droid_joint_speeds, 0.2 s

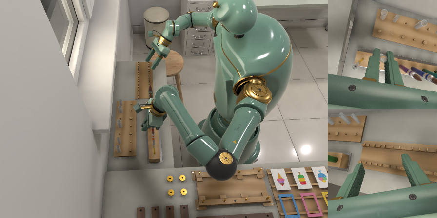R joints 43 54 -32 141 77 -95 -106, 480 -184 876, 57 34 -75, 34 -92 -17, 66. L joints 113 60 -89 127 -137 101 36, 520 246 940, 43 0 -90, 1 -100 0, 10. Torso joints 202. Base. Camera 483 788 1809, -4 -58 -81, -100 7 0

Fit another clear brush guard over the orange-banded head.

[0.00, 0.00, 0.00, 0.00, 0.00, 0.00, 0.00, 0.40, -0.03, 0.19, 0.01, 0.41, -0.07, 0.08, 0.18, 1.00, 0.000, 0.000, 0.000, 0.00]
